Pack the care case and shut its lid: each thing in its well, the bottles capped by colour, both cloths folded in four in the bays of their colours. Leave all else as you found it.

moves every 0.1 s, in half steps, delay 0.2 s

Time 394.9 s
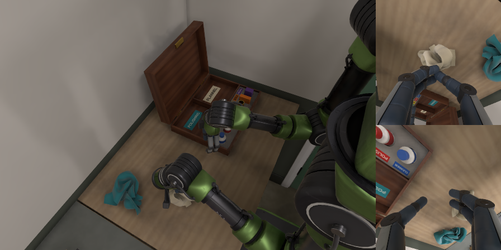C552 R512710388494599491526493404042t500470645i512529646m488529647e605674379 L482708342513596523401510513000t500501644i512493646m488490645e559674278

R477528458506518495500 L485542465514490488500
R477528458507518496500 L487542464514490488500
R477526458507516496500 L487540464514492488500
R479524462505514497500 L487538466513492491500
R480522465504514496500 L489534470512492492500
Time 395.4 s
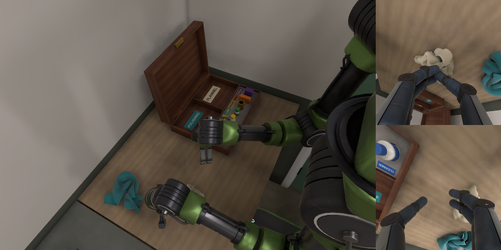C552 R507716380498600497513498401042t500470645i512529646m488529647e596673377 L478717335520592535402519508000t500501644i512493646m488490645e562673278

R484516472503512496500 L493528477510494493500
R490512480 L494520483506496495500
R496506488500504500500
hold
hold
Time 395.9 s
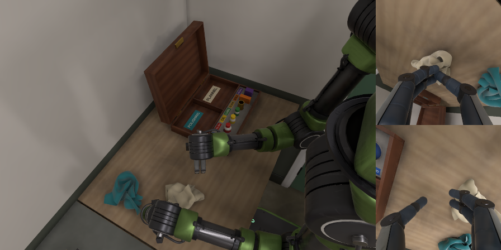C552 R503720374500600500505500400042t500470645i512529646m488529647e588672375 L476723330524587543403524505000t500501644i512493646m488490645e562673280

R503498501500500500500 L504498500500500500500
hold
Lt500497498i500504498
L504492498495500503500t500511503i500491502m500491503
R502500499 L506484499487500506500t500538505i500473504m500470504
L511474499481500512500t500551503i500457502m500461503
L513470500478500513500i500464500m500463499
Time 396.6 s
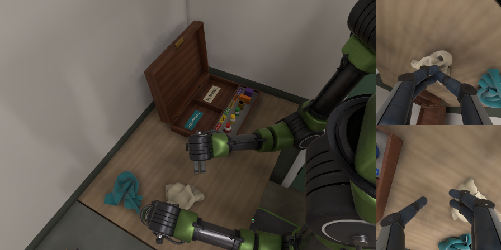C552 R503721373500600500504500400042t500470645i512529646m488529647e588672375 L476724329524587542403524505000t500503644i512492646m488489646e562673280

L513466498474500515500t500526496i500472496m500476497
L513466498472500516500i500485497
L514466497472500516500
L515468499472500516500
L515470499476500514500t500501500
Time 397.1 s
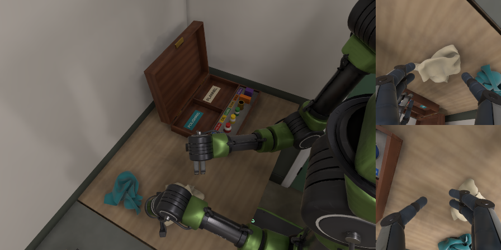C552 R503721373500600500504500400042t500470645i512529646m488529647e588672375 L477718329515595527401515501095t500557646i512445647m488444647e564673278

L513472500477500512500
L511478499482500509500
L508484498486500507500
hold
hold
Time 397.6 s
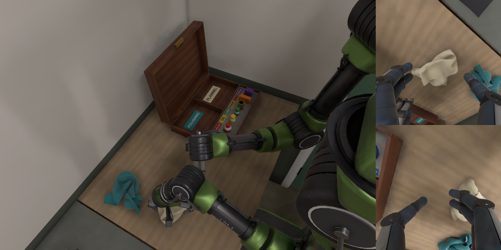C552 R503721373500600500504500400042t500470645i512529646m488529647e588672375 L480712328505599509400505499100t500559645i512442647m488442647e564673275

hold
hold
R501500502495504503500t500492500i500509500m500509499
R502502504488506504500t500486500i500514500m500514499
R503504505483510506500m500513500
R503506505477512507500
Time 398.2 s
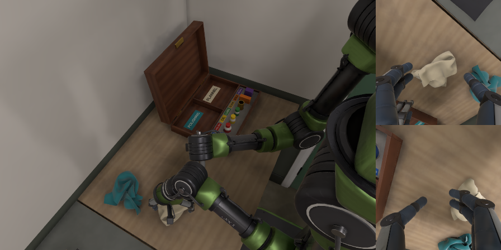C552 R503721373500600500504500400042t500469645i512529646m488529647e588672375 L480711327503600505400503499100t500559645i512442647m488442647e564673274

R503508505475514508500m500503500 L503498501
R503510505473516509500
R503510505473516509500
R503508505473516509500
R505508506473514509500
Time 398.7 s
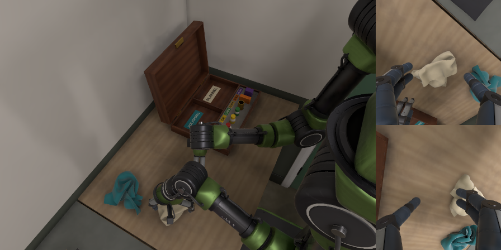C552 R503723374494598484495483402069t500456645i512542646m488543647e591673377 L480711328503600506400503499100t500559645i512442647m488442647e564673274

R505508506473514509500
R503508505473514509500
R503508505473516509500
R503508505473516509500
R503508505473516509500
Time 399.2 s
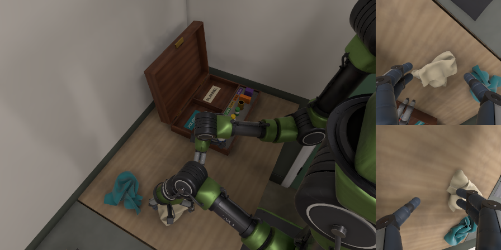C552 R503724375485592465486463408070t500456645i512542646m488543646e595673379 L480711328503600506400503499100t500559645i512442647m488442647e564673274

R503510505473516509500
R504510504475514508500
R503510505477514507500
R502508504479512506500
R504506503483510506500
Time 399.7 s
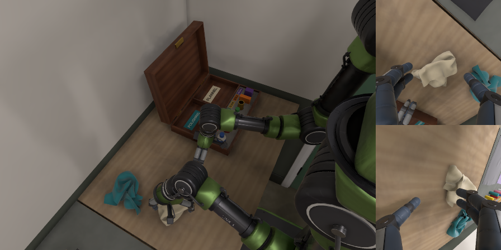C552 R503726376474582450479444420070t500456645i512542646m488543646e599674380 L480711328503600506400503499100t500559645i512442647m488442647e564673274

R503504501487506504500
hold
R502500499496502502500
R502498499
hold
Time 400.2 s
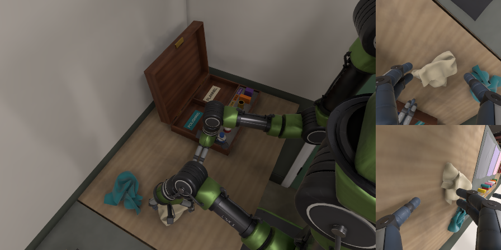C552 R503728376467575442476434429070t500456645i512542646m488543646e602674380 L480711328503600506400503499100t500559645i512442647m488442647e564673274

hold
R495496494497502499500t500509500i500491500m500491500 L497494495504502498500
R487492487496504500500t500513500i500488500m500488500 L493490490507502496500
R478488478491506500500t500512500i500488500m500488500 L487486484513504494500
R474486470488506499500t500512500i500488500m500488500 L485484479514504493500
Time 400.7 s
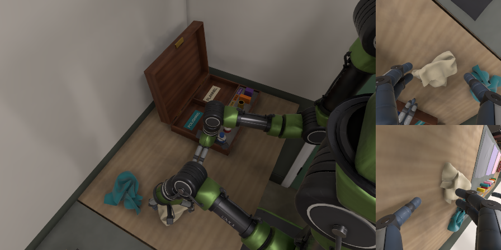C552 R503728376467574442475433430066t500458645i512541646m488541647e602674380 L480711328503600506400503500100t500559645i512442647m488442647e564673274

R473486469487506500500t500512500i500488500m500488500 L482482478516506492500
R473488469487506500500t500511500i500489500m500488500 L482480478519506493500
R479498466489506501500t500503499i500498499m500497499 L482480478519506493500
R484506463493504499500t500502500i500498500m500498500 L484482477519506493500
R488514463t500502500i500499500m500499500 L485484479516506492500
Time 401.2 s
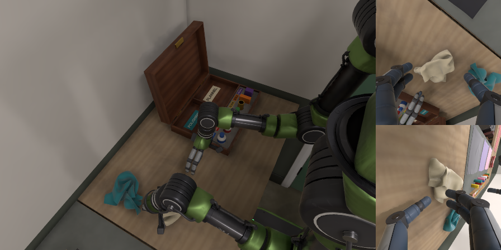C552 R496725369464569437472427437025t500479645i512521646m488521647e597674380 L476707323510598518401509504100t500559645i512442647m488442647e564673277

R491516469t500505499i500495499m500495499 L486484480514504493500
R494516474t500499500i500500501m500499500 L488486486511504495500
R497512481t500502500i500498500m500498500 L493490490507502496500
Rt500500501m500500501 L497494495504502498500
R502502495t500502500m500499500
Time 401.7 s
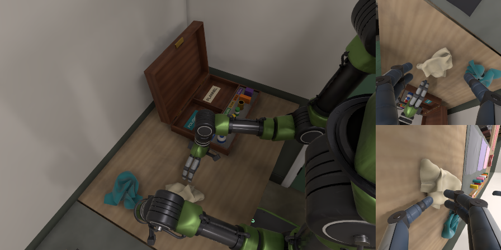C552 R494728362463567436471426439021t500480645i512519646m488519646e595673380 L473704320516595528401514509100t500559645i512442647m488442647e561673281

R502500499t500499500i500501500m500501500
Rt500499500i500500501m500499500
Rm500500501
R502500499m500499500
R500504491498500501500
R498508483
R497512477i500500499
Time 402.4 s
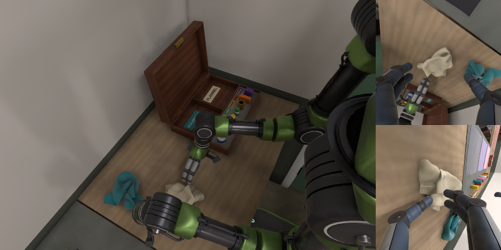C552 R493729361463567436471426439021t500481645i512518647m488518647e595673380 L472703319516594529401514510100t500559645i512442647m488442647e561674281

R496514473m500501500
R496512473
R496512473
R497510477
R497508481
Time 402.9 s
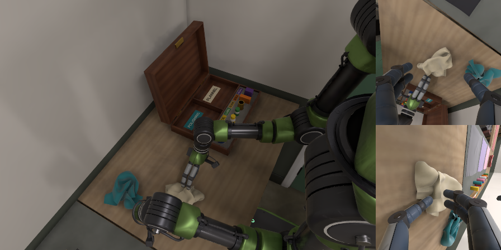C552 R492731357463567435471426440020t500481645i512518646m488518647e594673379 L472703319516594529401514510100t500559645i512442647m488442647e561674281

R499506489
R499502494
R501500497
hold
hold
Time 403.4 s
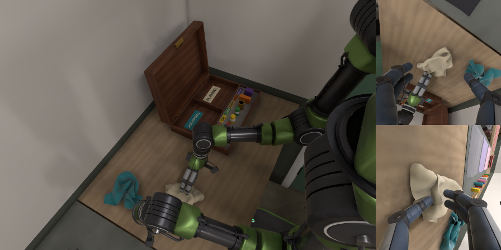C552 R491733353463567435471426440021t500481645i512518646m488518647e593673379 L472703319516594529401514510100t500559645i512442647m488442647e561674281

Rt500503500i500497500m500496500
Rt500504500i500496500m500495500
Rm500495500
R502500499t500504500i500496500m500495500
Rt500504500i500496500m500495500
Rt500504500i500496500m500495500
R502498499t500504500i500496500m500495500
